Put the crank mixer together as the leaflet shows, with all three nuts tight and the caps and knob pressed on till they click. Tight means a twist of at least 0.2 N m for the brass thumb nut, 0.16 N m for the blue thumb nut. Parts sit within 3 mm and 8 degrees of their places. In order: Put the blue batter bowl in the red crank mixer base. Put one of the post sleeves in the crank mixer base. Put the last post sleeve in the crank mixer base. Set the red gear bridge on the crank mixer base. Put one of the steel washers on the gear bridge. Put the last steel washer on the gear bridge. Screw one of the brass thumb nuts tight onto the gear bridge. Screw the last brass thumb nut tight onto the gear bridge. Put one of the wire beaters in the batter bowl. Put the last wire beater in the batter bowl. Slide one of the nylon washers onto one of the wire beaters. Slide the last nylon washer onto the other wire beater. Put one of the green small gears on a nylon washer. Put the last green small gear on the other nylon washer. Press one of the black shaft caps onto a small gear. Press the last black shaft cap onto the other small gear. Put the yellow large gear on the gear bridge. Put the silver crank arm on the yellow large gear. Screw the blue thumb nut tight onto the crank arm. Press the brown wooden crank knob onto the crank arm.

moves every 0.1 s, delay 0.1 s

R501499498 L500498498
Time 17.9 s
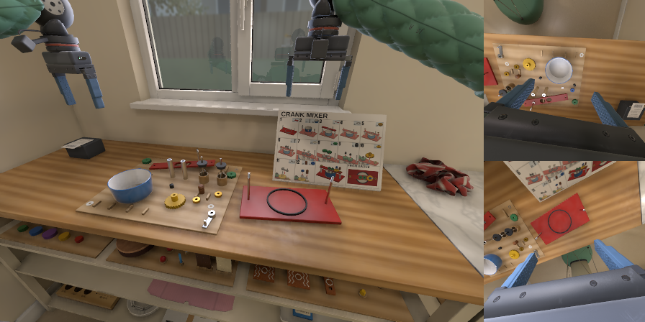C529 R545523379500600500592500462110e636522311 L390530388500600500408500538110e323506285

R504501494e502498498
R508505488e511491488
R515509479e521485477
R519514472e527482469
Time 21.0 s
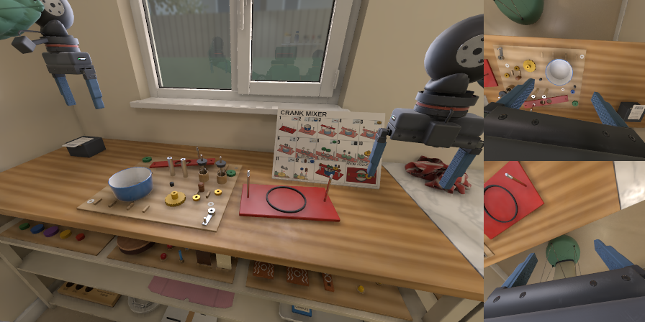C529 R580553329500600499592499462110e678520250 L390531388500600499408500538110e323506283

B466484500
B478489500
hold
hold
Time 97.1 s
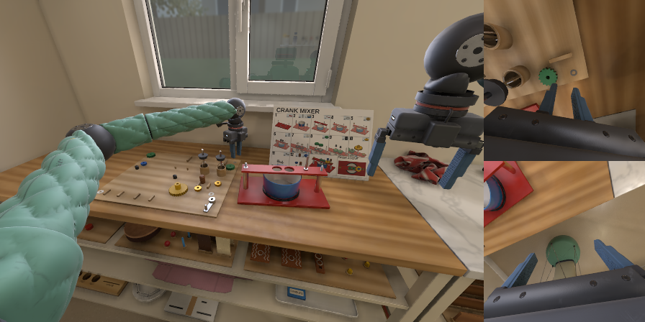C529 R579553329500600500592500462110e676520252 L492603454500600499567501574028e390554379

L498507513
L499502506
L500500501
hold
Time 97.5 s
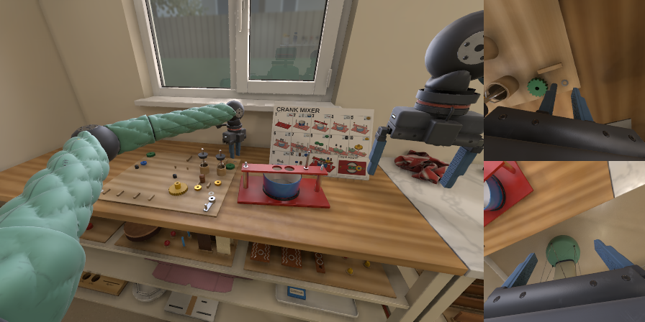C529 R579553329500600500592500462110e676520252 L492606457500600500567500574028e391555379

hold
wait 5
L500504499
L500510500
L500514500
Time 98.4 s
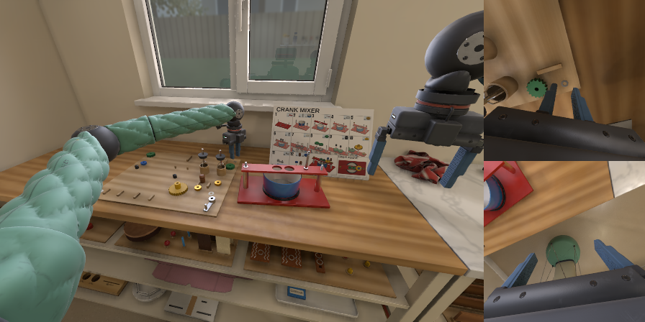C529 R579553329500600500592500462110e676520253 L491608458500600500567500574028e391556379

L500513500
L500510499
L500506499
hold
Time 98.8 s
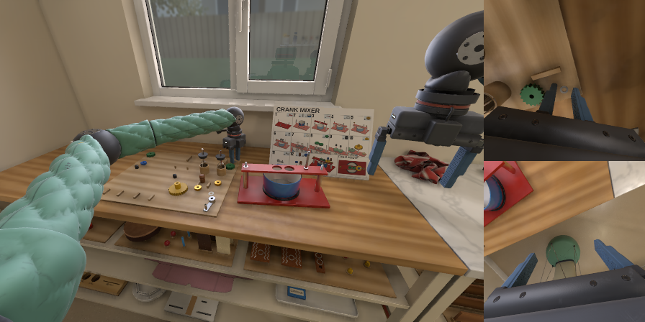C529 R579553329500600500592500462110e676520252 L491613458500600500567500574028e391558379

hold
hold
L500499499500500500483
hold
hold
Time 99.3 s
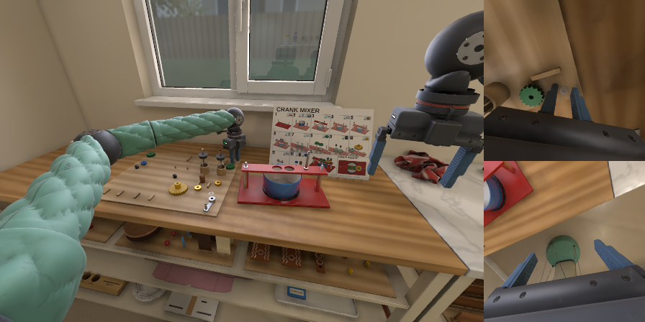C529 R579553329500600500592500462110e676520252 L491613458500600500567500574014e391558379

hold
L500496498
L500489498
L501484499
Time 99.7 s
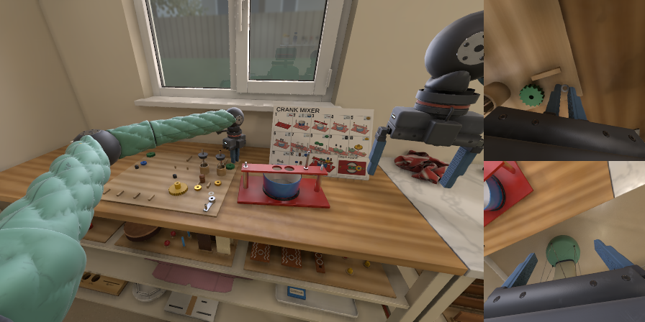C529 R579553329500600500592500462110e676520252 L491612458500600500567500574014e391558379

L501482499
L501486499
L500492499
hold
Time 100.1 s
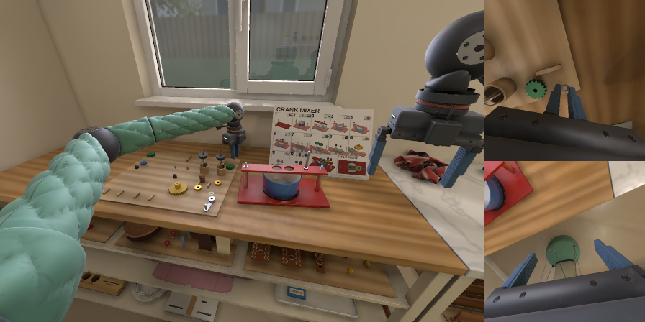C529 R579553329500600500592500462110e676520252 L492607458500600500567500574014e392556379

hold
L507495493e508498503
L515492487e512497505
L524486481e517495507
L530482476
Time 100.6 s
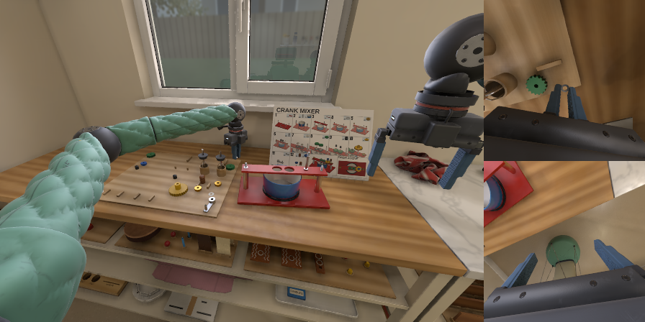C529 R579554329500600500592500462110e676520252 L495607455500600500567500574014e393556380

L534476473
L537472471
L539470469e527490509
L540469469e528486508
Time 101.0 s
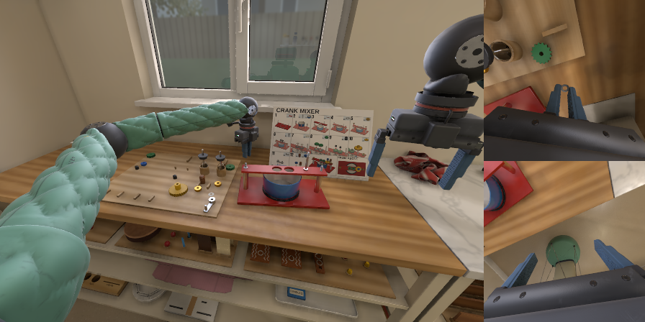C529 R579554329500600500592500462110e676520252 L509597444500600500567500574014e400551382

L539471469
L540470469
L539471469
L539472469e533489507
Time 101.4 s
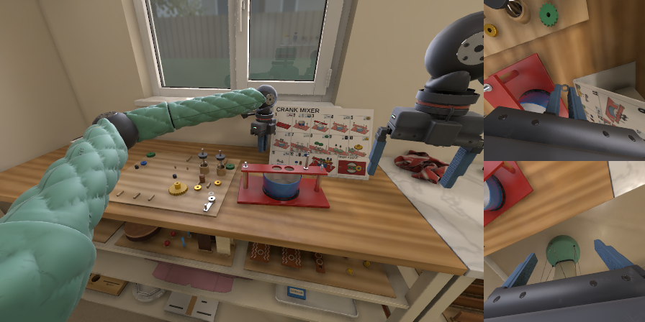C529 R579553329500600500592500462110e676520252 L525584431500600500567500574014e410545385

L539474469e534486506
L539475469
L540476468
L540479468
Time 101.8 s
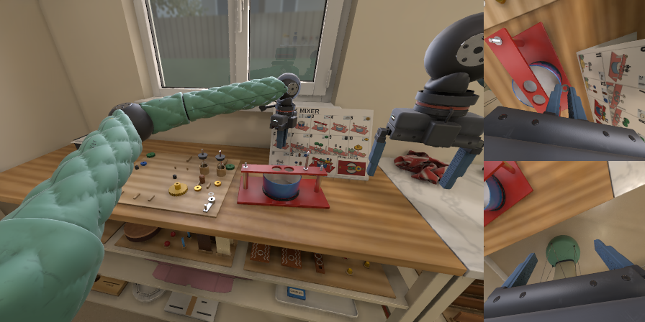C529 R579553329500600500592500462110e676520253 L542575419500600500567500574014e423539386

L541482467e540490503
L542487467
L540494468
L537503470
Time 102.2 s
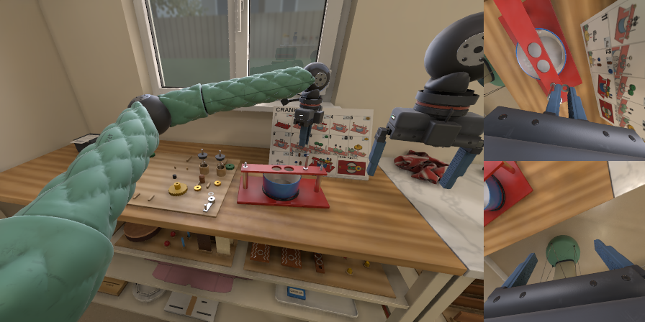C529 R579553329500600500592500462110e676520253 L559568405500600500567500574014e437535387

L528513476
L519519483e521511502
L511519490e515511502
L506516494e509509501
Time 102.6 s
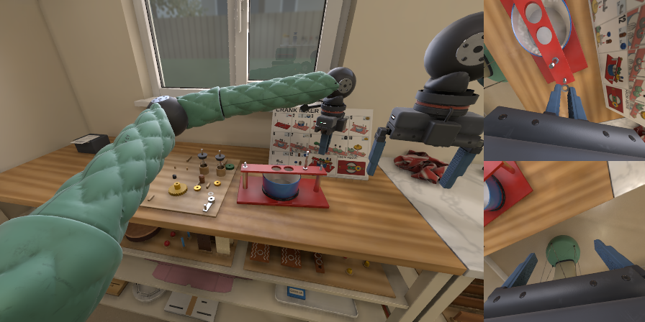C529 R578553329500600500592500462110e675520253 L570574396500600500567500574014e445537388

L501508498e506508501
L499502499
hold
hold
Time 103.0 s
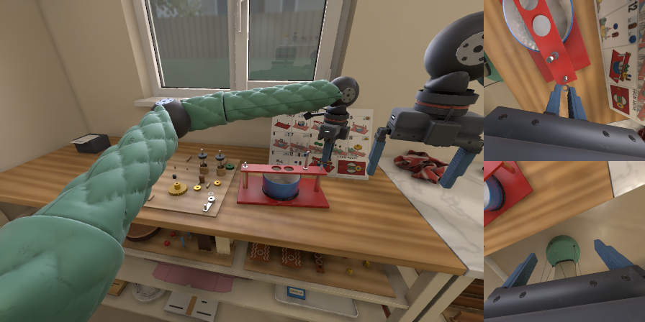C529 R578553329500600500592500462110e675520253 L571578395500600500567500574014e446539388

hold
hold
L498498500
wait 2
L498498499
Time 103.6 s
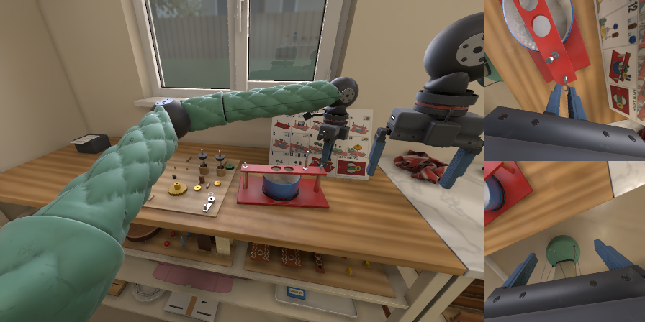C529 R578553329500600500592500462110e675520253 L571578396500600500567500574014e446539388

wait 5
L498505500
L497511501
L497513502
L498510501
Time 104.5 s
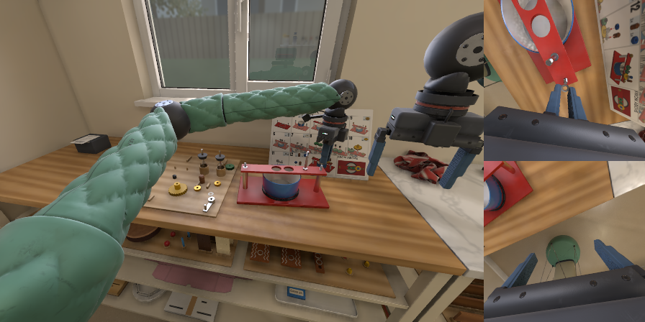C529 R578553329500600500592500462110e675520253 L570581396500600500567500574014e445541388

hold
L499501499
hold
hold
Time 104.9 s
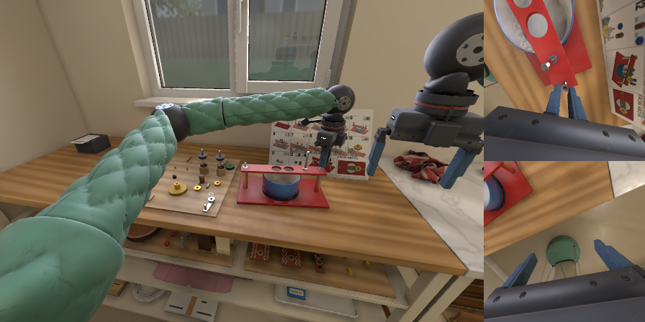C529 R579553329500600500592500462110e675520253 L570583396500600500567500574014e445542388

L498500499
L498502499
L499503499
L499503499
L499505499
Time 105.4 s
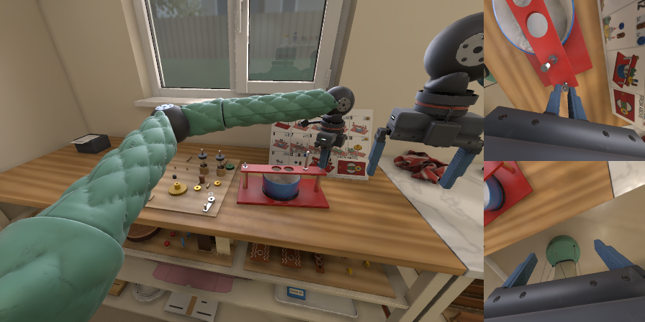C529 R579553329500600500592500462110e675520253 L570585396500600500567500574014e445543388

L499508499
L499508499
L499506500
hold
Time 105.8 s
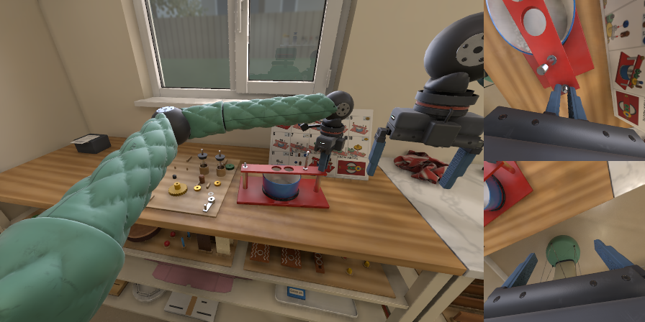C529 R579553329500600500592500462110e675520253 L570588396500600500567500574014e445545388

hold
hold
L498499499500500500509
hold
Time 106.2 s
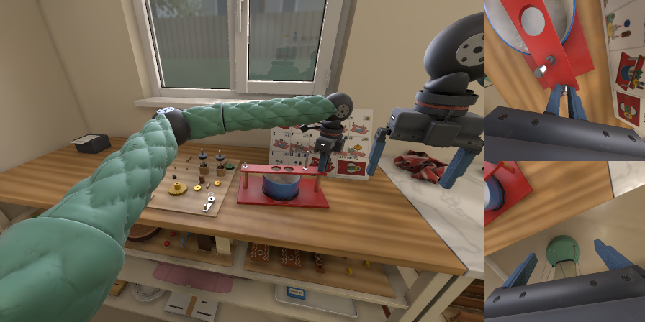C529 R579553329500600500592500462110e675520253 L570589396500600500567500574014e444545389

hold
L499499499
hold
hold
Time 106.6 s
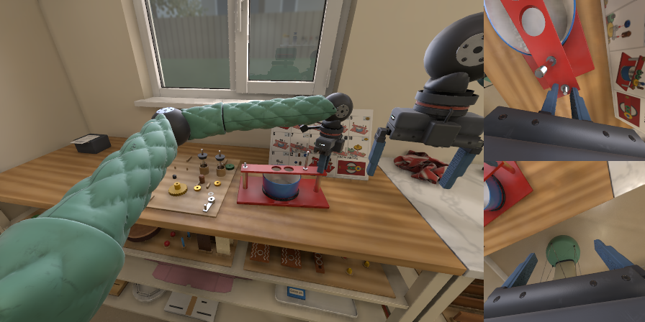C529 R579553329500600500592500462110e675520253 L570589396500600500567500574023e445545389

L499489499500500500516e503495499
L498478499
L496467500500498500500
L493464499500495500500
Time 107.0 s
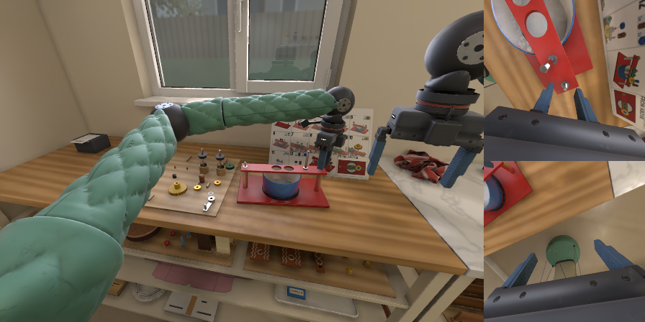C529 R579553329500600500592500462110e675520253 L570581396500600500567500574039e444540388

L486467500500491500500
L481472500500487499500
L477479501500483500500e484490498
L476484500500482500500
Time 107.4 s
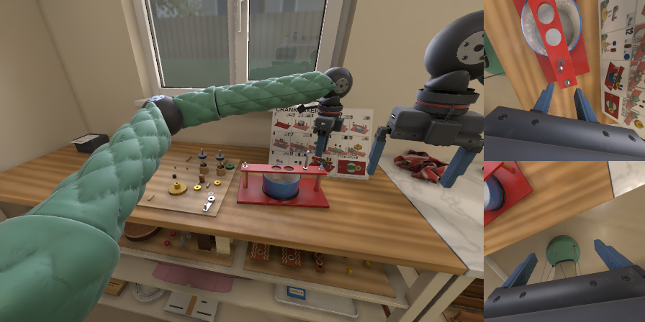C529 R578553329500600500592500462110e675520253 L563570396500600500553500585039e439534387

L475489500500481500500
L474492500500480500500
L474494500500480500500
L473495501500480500500
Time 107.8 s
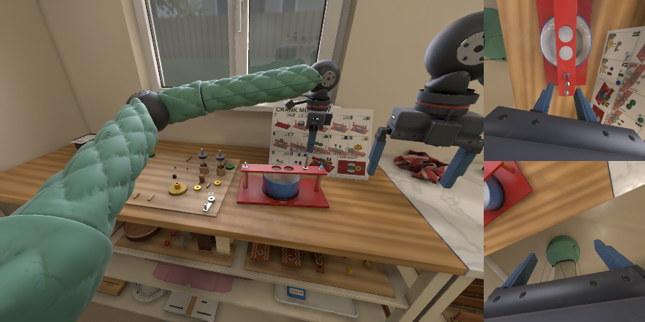C529 R579553329500600500592500462110e675520253 L553567397500600500527500596039e429533386

L473497500500480500500
L474499501500480500500e479500497
L474500500499480500500
L474501500499480500500
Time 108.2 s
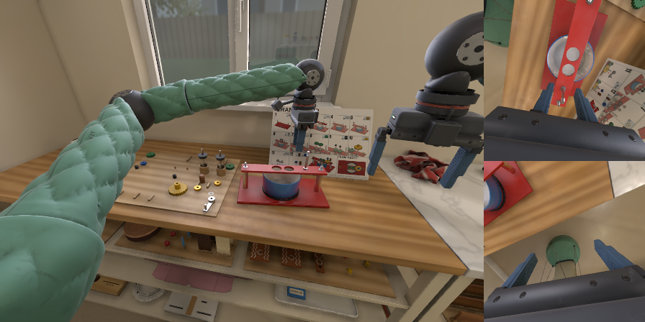C529 R579553329500600500592500462110e676520253 L543567398500600500499500600039e419532385

L474502500500480500500
L474502500500480500500
L474503500500480500500
L474504500500481500500
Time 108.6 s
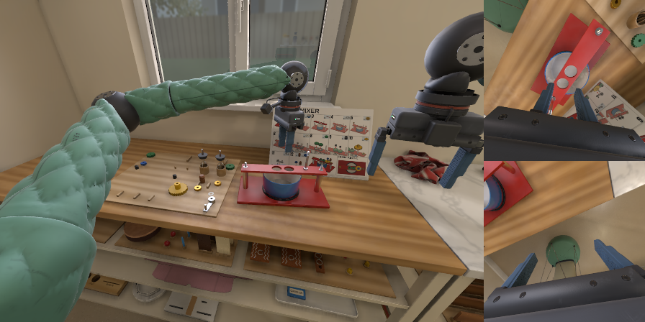C529 R579553329500600500592500462110e676520253 L533568398500600500469500595039e408533383

L474504500500481500500e481503495
L473504500500480500500e479502494
L474504500500480500500e480503494
L475505500499480500500e481505494
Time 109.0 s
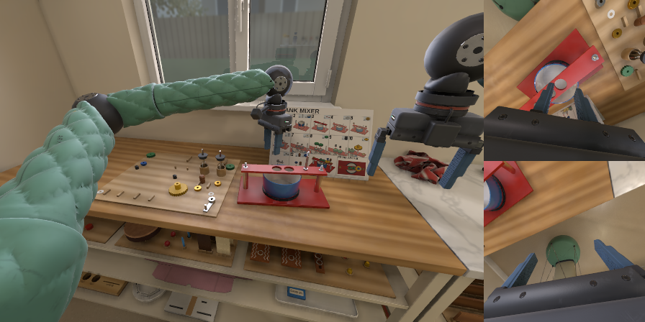C529 R579553329500600500592500462110e676520253 L522571398500600501444500583039e398534380

L475506501499480500500
L474507500500480500500
L474507500500480500500
L475507500500480500500
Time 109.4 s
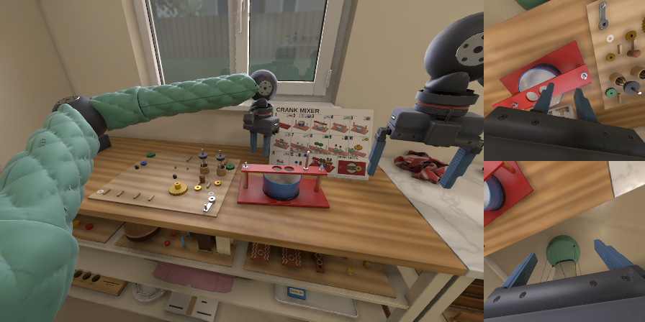C529 R579553329500600500592500462110e676520253 L512574399501600500423500563039e388535376

L475507500500481500500
L475508500500481500500
L474508500500480501500e480505491
L475508499500480501500e482504491
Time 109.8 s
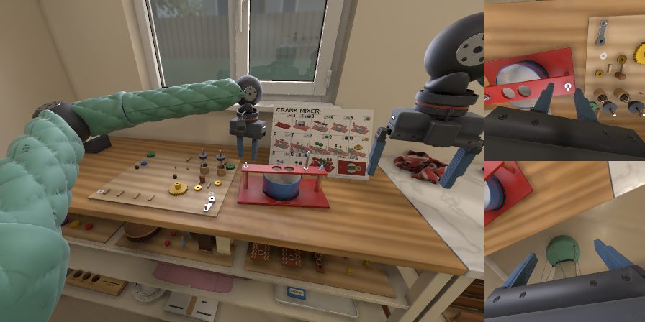C529 R579553329500600500592500462110e676520253 L502578400500600500408500539039e379538372

L475508500500480500500e481504490
L475510500500480500500
L475510500500480500500
L474510499500480500500
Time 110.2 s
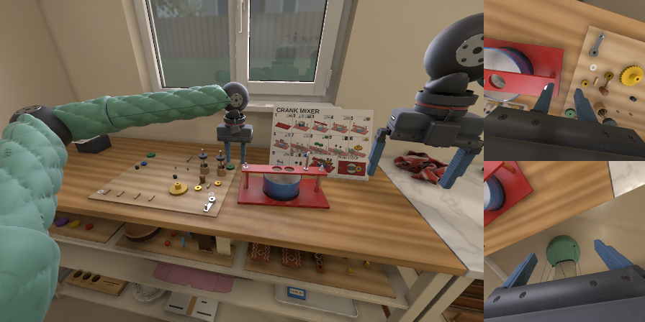C529 R579553329500600500592500462110e676520253 L491583400500600500401500511039e370540367

L475510499500480500500
L475510500500480500500
L475511500500480500500
L475511500500480500500
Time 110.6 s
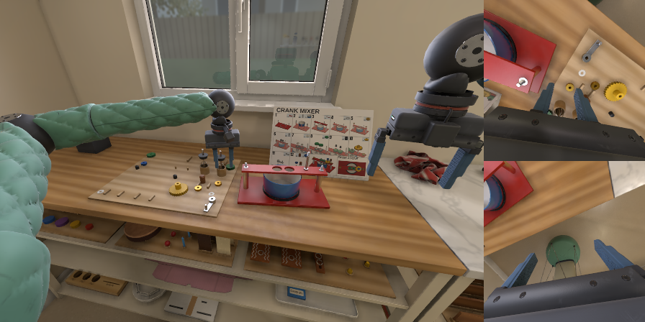C529 R579553329500600500592500462110e676520253 L481588401501600500401501483039e361543361

L475512500500480500500
L476513500500480500500e485506488
L475514499500480501500
L475514499500480501500
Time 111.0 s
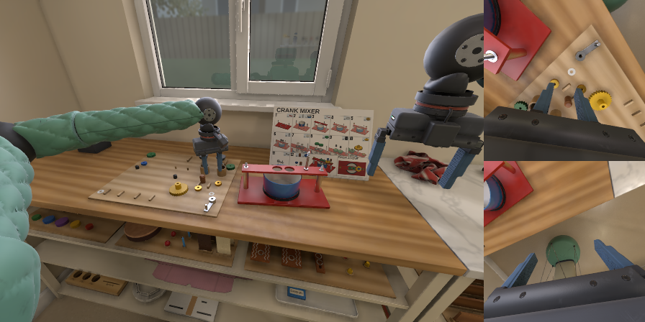C529 R579553329500600500592500462110e676520253 L470593401500600500411500455039e353546355

L476515499500480500500
L476517500500481500500
L479516500500483500500
L484514499500486500500
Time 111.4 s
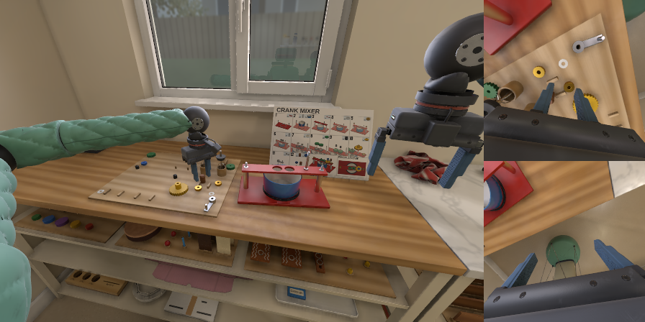C529 R579553329500600500592500462110e677520253 L461601402500600500426500433039e346550349

L487513499500489500500
L491510499500493500500
L496505499
hold
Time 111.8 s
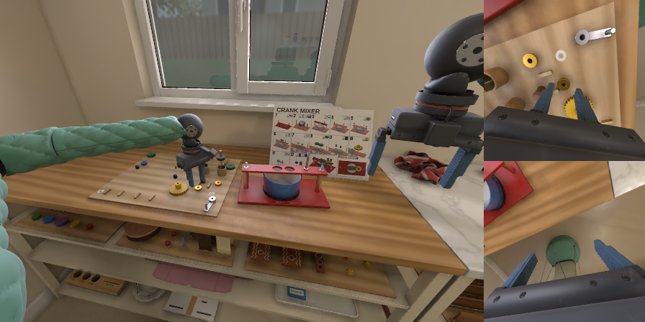C529 R579553329500600500592500462110e677520253 L457605402500600500434500425039e343552346

hold
hold
L500498499500499500500
hold
hold
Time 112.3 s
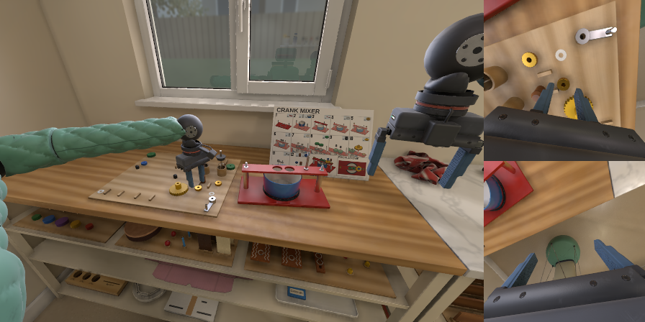C529 R579553329500600500592500462110e677520253 L456605402500600500434500425039e343552346

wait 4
L502498498
L503498498
hold
hold
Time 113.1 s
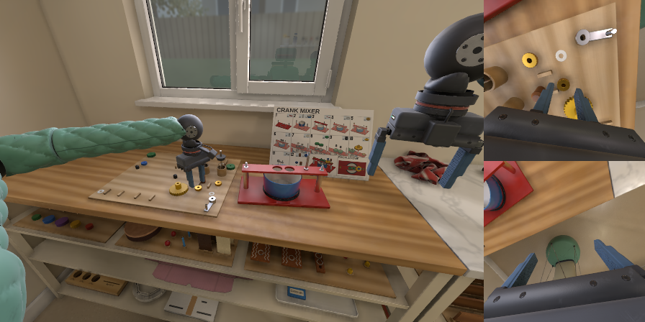C529 R579553329500600500592500462110e677520253 L457605402500600500434500425039e344552346

hold
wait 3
L500504499
L500510500501500501500
L501513500e504501505
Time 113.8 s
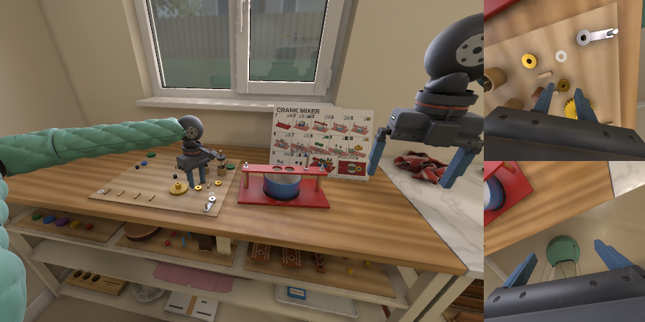C529 R579553329500600500592500462110e677520253 L457608402500600500434500425039e344553346

L501512499e503500504
L500509499
L500506499
L501502499
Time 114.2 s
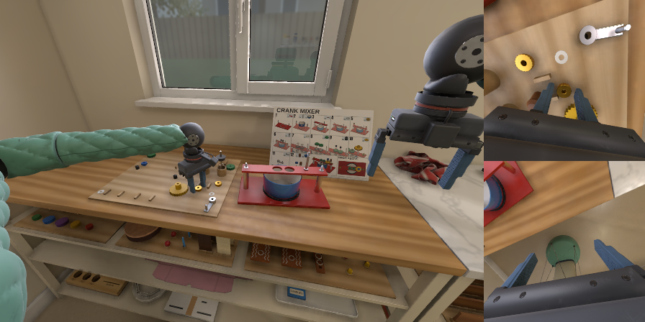C529 R579553329500600500592500462110e677520253 L457613402500600500434500425039e344553346

hold
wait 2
L500498499500500500484
hold
hold
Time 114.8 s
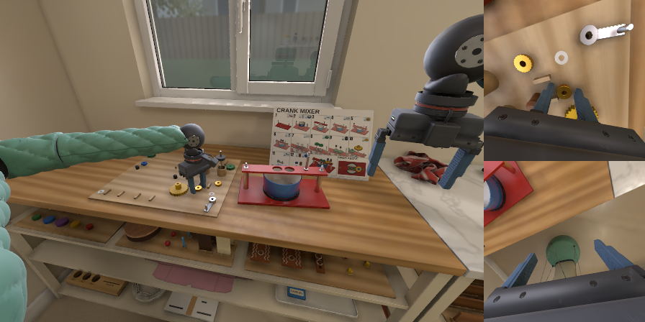C529 R579553329500600500592500462110e677520253 L457613402500600500434500425036e344553346

hold
L501499499500500500496
hold
L500495499
L500489499
L500484499
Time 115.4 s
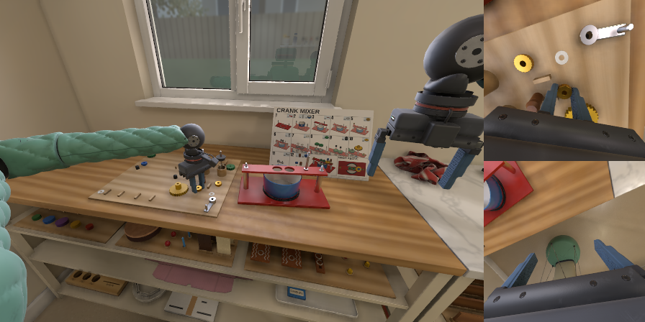C529 R579553329500600500592500462110e677520253 L457612402500600500434500425026e344553346

L501483498
L501486498
hold
hold
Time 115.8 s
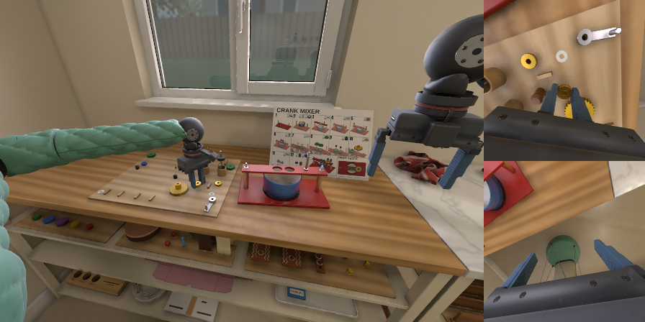C529 R579553329500600500592500462110e677520253 L457607402500600500434500425026e344552346

hold
L500498499
L501497499
L508494499500497500500
L517490500500494500500
